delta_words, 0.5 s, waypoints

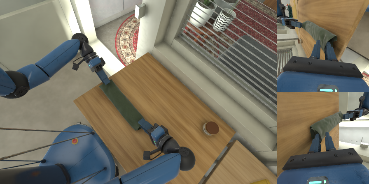R 81 630 144, -54 55 64, -36 -84 41, 20. L -105 634 359, 54 55 -64, -36 84 41, 20. Base. Camera 679, 9 90 43, 100 -9 0

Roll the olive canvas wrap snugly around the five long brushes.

R left 5 up 1 away 4 tipaway 0 close 4 L right 3 up 3 near 5 tipaway 0 close 5
